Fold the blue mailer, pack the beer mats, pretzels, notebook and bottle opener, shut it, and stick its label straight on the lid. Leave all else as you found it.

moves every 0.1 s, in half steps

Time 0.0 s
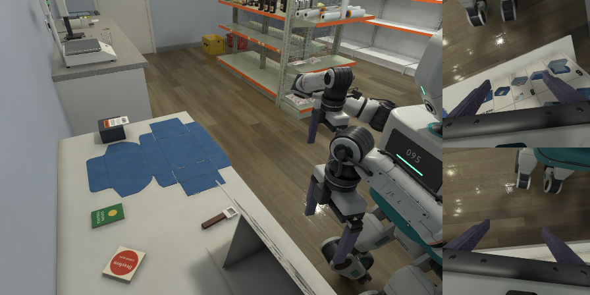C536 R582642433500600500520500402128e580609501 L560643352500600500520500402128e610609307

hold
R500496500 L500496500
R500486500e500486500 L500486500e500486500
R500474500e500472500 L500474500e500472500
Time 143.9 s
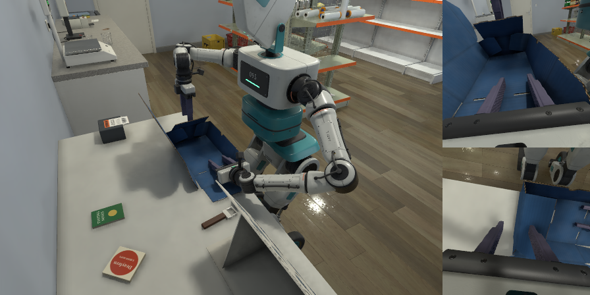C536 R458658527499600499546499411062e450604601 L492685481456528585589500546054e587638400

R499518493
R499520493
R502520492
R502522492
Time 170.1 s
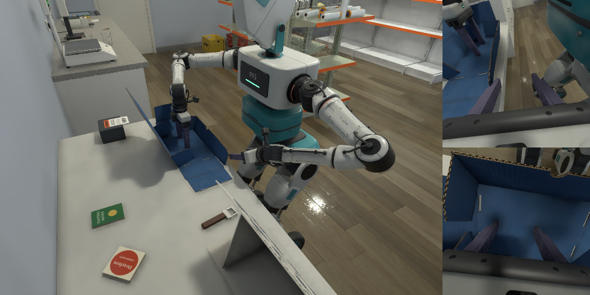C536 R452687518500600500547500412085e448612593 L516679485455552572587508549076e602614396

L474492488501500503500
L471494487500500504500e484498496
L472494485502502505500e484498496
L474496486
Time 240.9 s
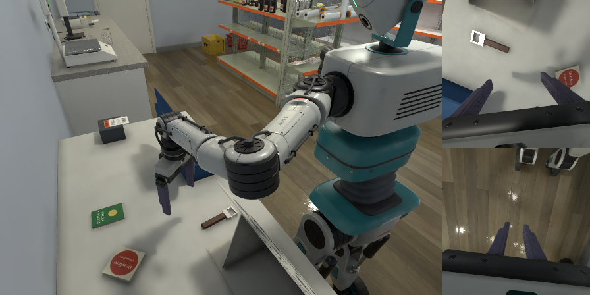C536 R608654524501600499409500460033e683584525 L463656395496600503456501410118e512575335

L430514424503488510500e526504485
L432516420503490510500e524506484
L434516420503490512500e519510488
L436520423503490512500e515512494
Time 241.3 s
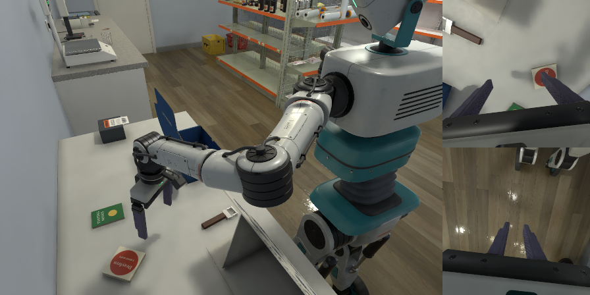C536 R608654524501600499409500460033e683584525 L448660377488599505463500407118e517577332

L438522427503490510500e504514498
L439524435501492508500e496514504
L442526443501494508500e485516508
L450522456501496506500e487516509
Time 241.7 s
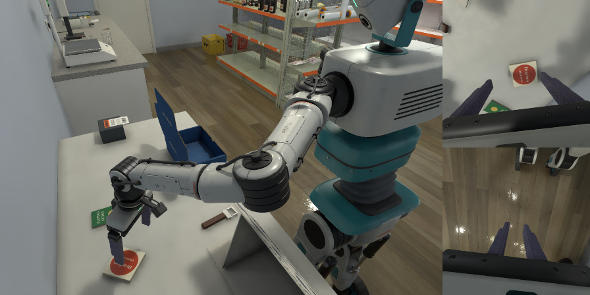C536 R608654524501600499409501460033e683584525 L435666363482598506469501405118e516580333

L463514470499498506500
L479506486
hold
L498500502
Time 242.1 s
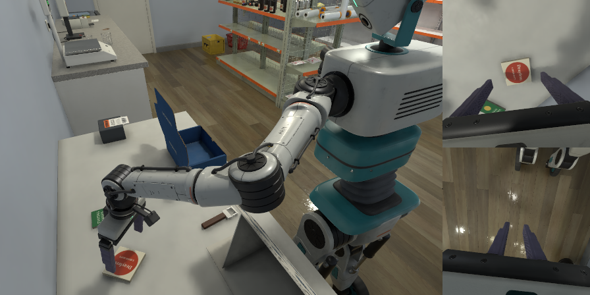C536 R608654524501600499409500460033e683583525 L432667360480598506469500405118e514582334

hold
hold
L498506500
L496514502
L492522501500498500500
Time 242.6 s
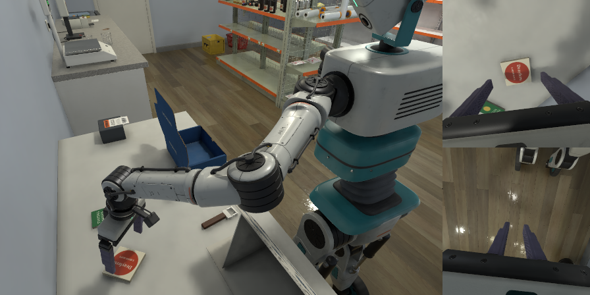C536 R608654524501600499409500460033e683583525 L431669360480598506469499405118e514582335

L490530499
L490536501502498500500
L490538503500496500500
L488540503
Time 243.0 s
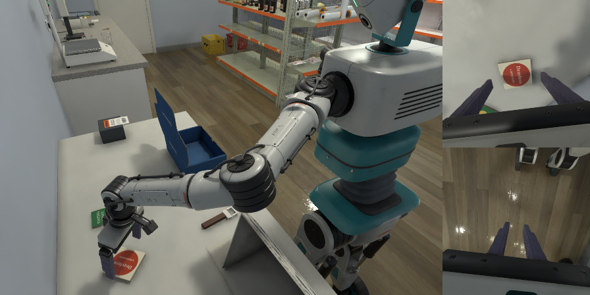C536 R608654524501600499409500460033e683583525 L429676361480598506471500404118e510585337

L490542501
L492538501
L494530501
L496522502
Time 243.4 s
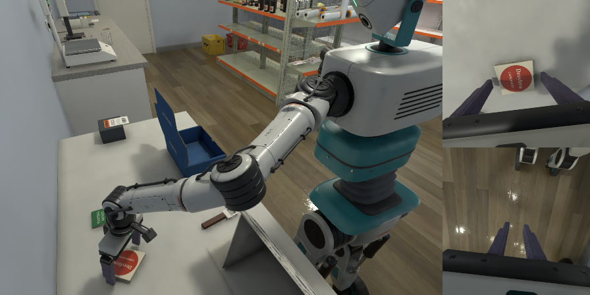C536 R608654524501600499409500460033e683583525 L427685361480598506472500404118e506588340

L498516500
L498508500
L498502500
hold
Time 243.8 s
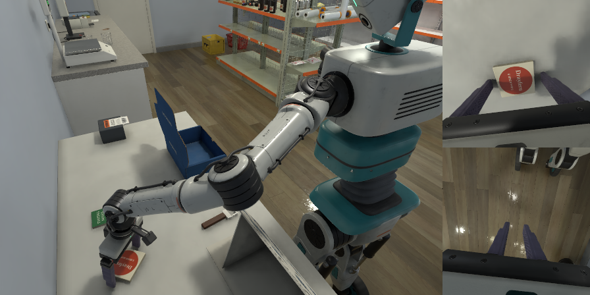C536 R608654524501600499409501460033e683583525 L426687361480598505472499404118e506588341

hold
L500500500500500500496
hold
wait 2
L500500500500500500496
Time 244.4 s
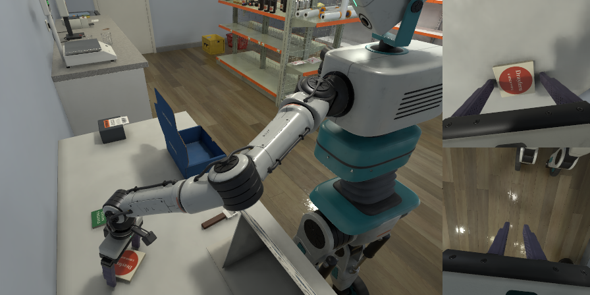C536 R608654524501600499409501460033e683583525 L426687361480598505472499404110e506588341

hold
L500500500500500500496
hold
L500500500500500500496
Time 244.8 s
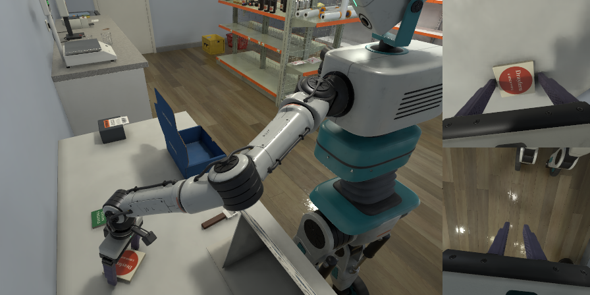C536 R608654524501600499409501460033e683583525 L426687361480598505471499404102e506588341

hold
L500500500500500500496
hold
L500500500500500500496
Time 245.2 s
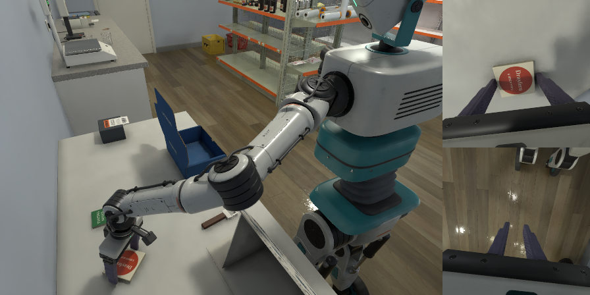C536 R608654524501600499409501460033e683583525 L426687361480598505472499404094e506588341

hold
L500500500500500500496
hold
L500500500500500500496
hold
L500500500500500500496
hold
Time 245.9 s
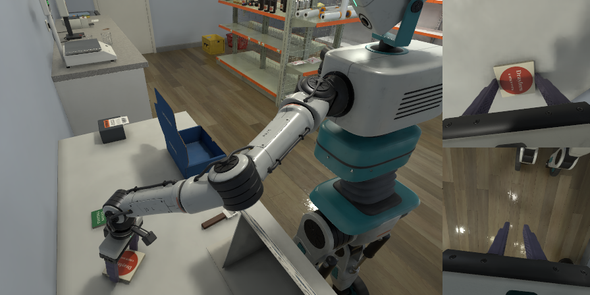C536 R608654524501600499409501460033e683583525 L426687361480598505471500404088e506588341

L500500500500500500496
hold
L500500500500500500505
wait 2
L504480498
L510460497
L516446502500502498500
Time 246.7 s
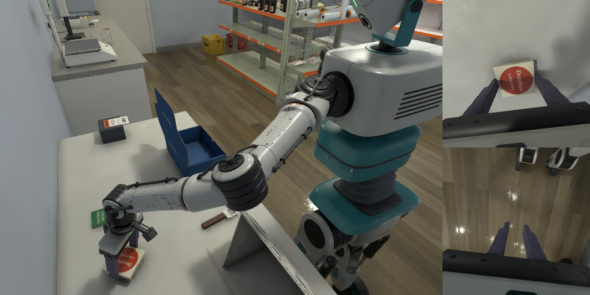C536 R608654524501600499409501460033e683583525 L428681361480598505471499404088e508586339

L521440512500504498500e522482480
L533438532498508496500e524480481
L543438549499512494500
L550448560499512494500
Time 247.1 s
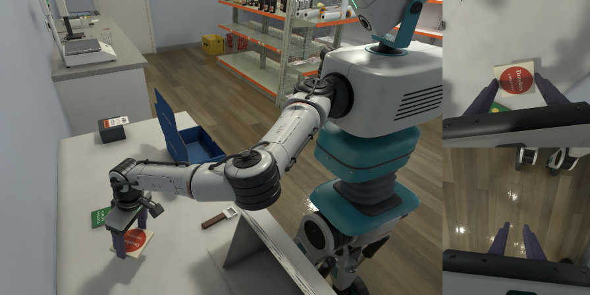C536 R608654524501600499409501460033e683584525 L435667369483598506465499406088e513581335

L555462566499512492500
L559472567497514492500
L561478567497514492500e498492502
L563482565497514490500e494496503
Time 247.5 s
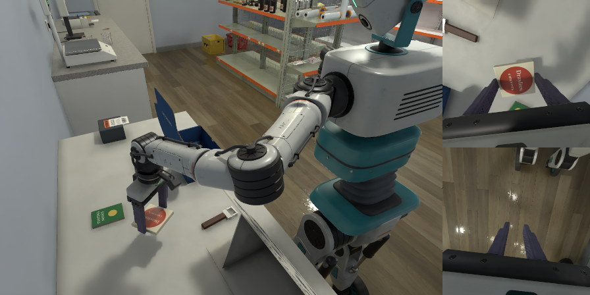C536 R608654524501600499409501460033e683584525 L449661383489599504456499410088e514577334

L566482563497514490500e491494505
L567486564497514490500e487494507
L567488566497512492500e483494512
L570490562497514492500e478496514
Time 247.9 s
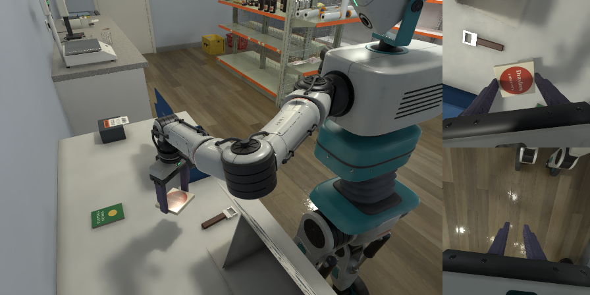C536 R608654524501600499409501460033e683583525 L464658398495600502447499415088e511576336

L570490558497516492500e478500516
L574494556495518491500
L576498559497518494500
L572500556497518494500
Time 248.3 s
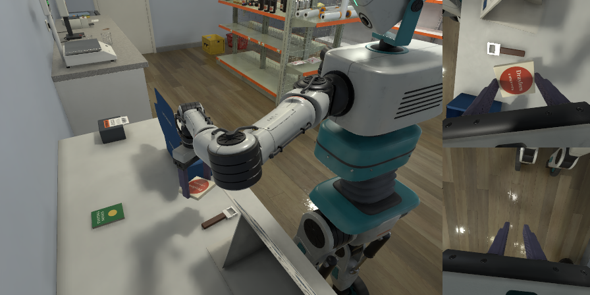C536 R608654524501600499409501460033e683583525 L480657410500600499436499424088e505575340

L564498555499518494500e462506532
L555500564500518496500e455510543
L546500579502518500500e443508560
L534500590502518502500
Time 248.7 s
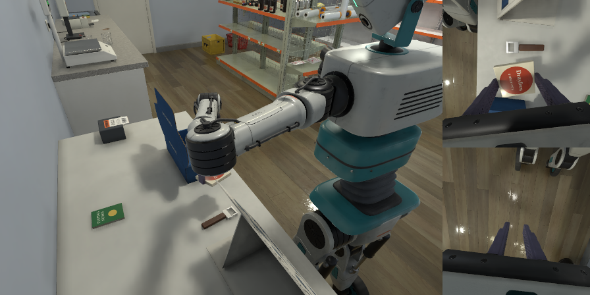C536 R608654524501600499409501460033e683583525 L492657426501600498425499433088e495576351

L524498595504516502500
L504496591504516500500
L487498585504516500500
L473500582508512503500
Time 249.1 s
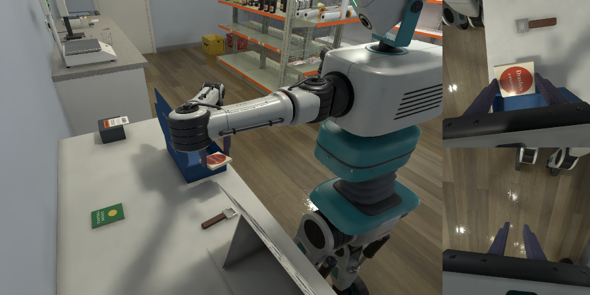C536 R608654524501600499409501460033e683583525 L492656446500600500418500443088e483577370

L465502579510510505500
L463504576509508507500
L463506576509508507500
L459504582511508507500
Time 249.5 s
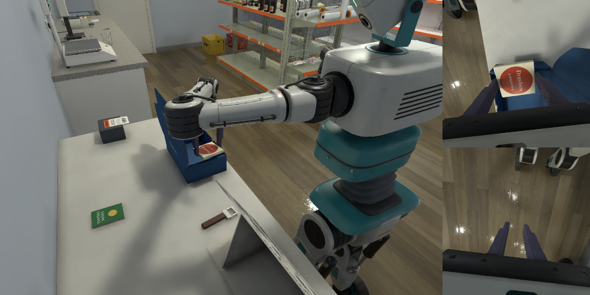C536 R608654524501600499409501460033e683583525 L484657463496600507414500448088e479578383

L454504586511508507500
L455506582510508505500e492498559
L460508574508506505500e494496556
L465506559508506505500
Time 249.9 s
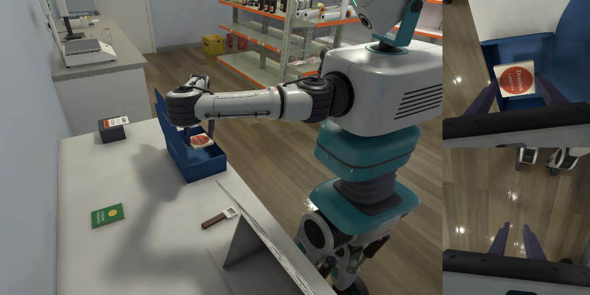C536 R608654524501600499409501460033e683583525 L474659481493599513412500453088e477578397

L473502541506504505500
L485500523
hold
hold
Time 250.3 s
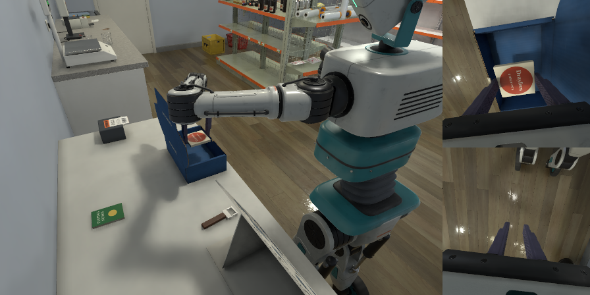C536 R608654524501600499409501460033e683584525 L472659485492598515411500454088e477579401

hold
L495504508
L490510517502500500500
L485516525
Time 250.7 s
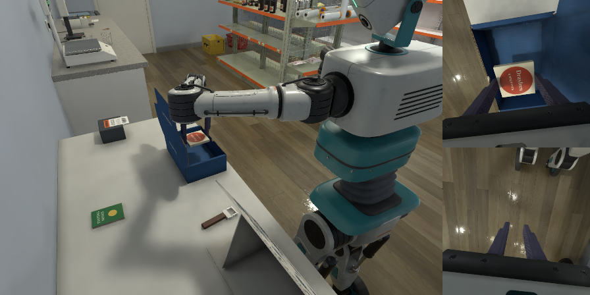C536 R608654524501600499409501460033e683584525 L470661488492598516411500454088e477579403

L483522530502502502500
L482526532
L484528532504500502500
L485530531
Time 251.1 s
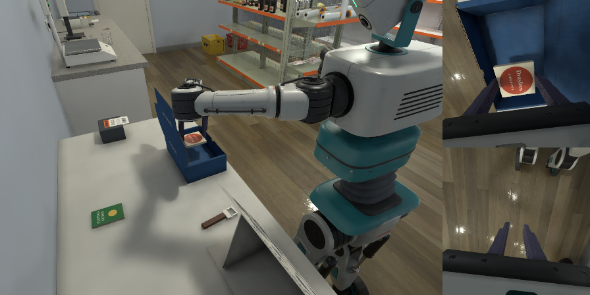C536 R608654524501600499409501460033e683584525 L467667495491598517411500455088e477581410

L485530527
L487532523502500500500
L490534521
L490538519502500502500
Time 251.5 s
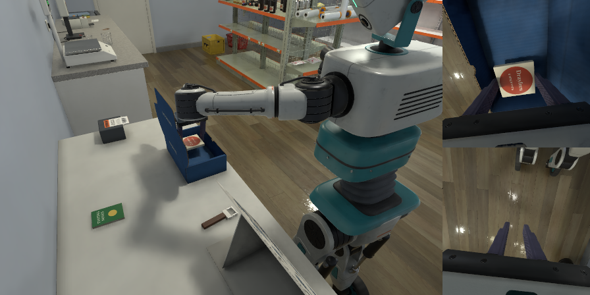C536 R608654524501600499409501460033e683584525 L464675500491598518411500455088e479585416

L490542517
L491542513e508514523
L493538507e506512519
L496530504e505512511
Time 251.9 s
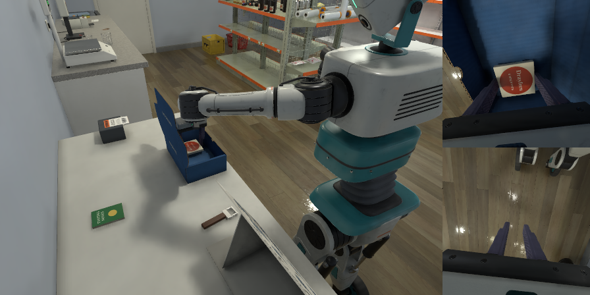C536 R608654524501600499409501460033e683584525 L462684502490598518411499455088e480589421

L500524500e503510506
L502512500
hold
hold
L500502500
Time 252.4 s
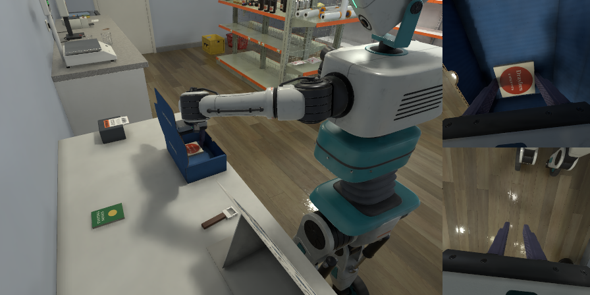C536 R608654524501600499409501460033e683584525 L462686502490598519411499455088e481590422

L498506500
hold
hold
L500504500500500500516
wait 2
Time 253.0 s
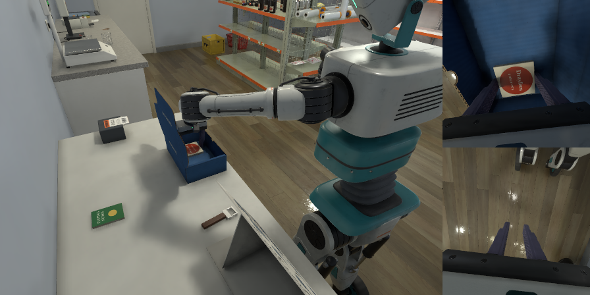C536 R608654524501600499409500460033e683584525 L462686502490598518411499455088e481590422

hold
hold
hold
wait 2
L500480498
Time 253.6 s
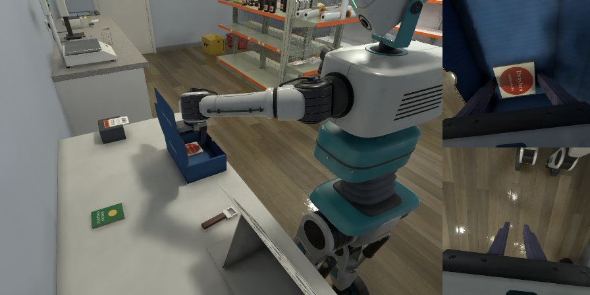C536 R608654524501600499409501460033e683584525 L462687502490598518411500455104e481590422

L502456496
L507432489
L512420479
L519418470498494498500
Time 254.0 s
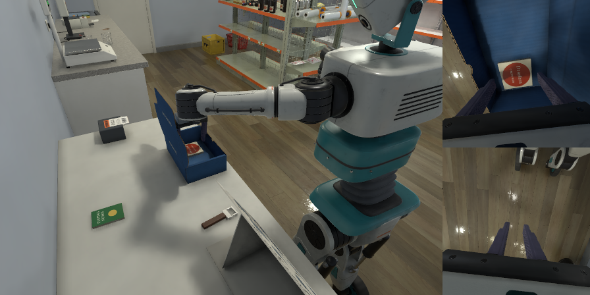C536 R608654524501600499409500460033e683584525 L464673500490598519411499455104e479585416

L528424463494488495500e492464465
L540432446491484493500
L552444429491480493500
L551466417491476493500
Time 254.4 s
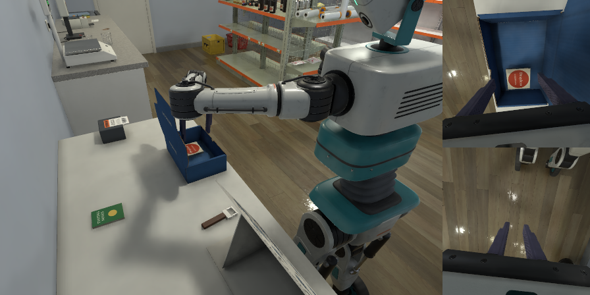C536 R608654524501600499409500460033e683583525 L472658488491599513417500445104e477578405

L546482412491472493500
L544494408491470491500
L544498406493468491500
L547500403493468491500
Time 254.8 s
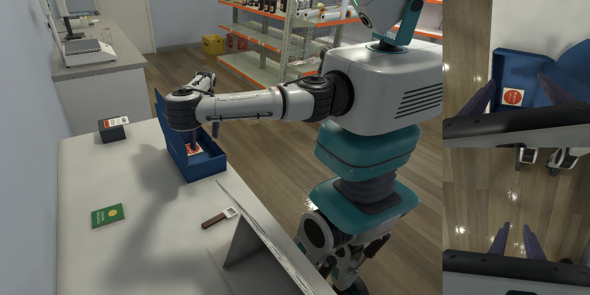C536 R608654524501600499409500460033e683583525 L482655468494600507431501427104e477577390

L547500403491468491500
L544500408491468491500
L540498412493468491500
L526500412497466494500e531502419
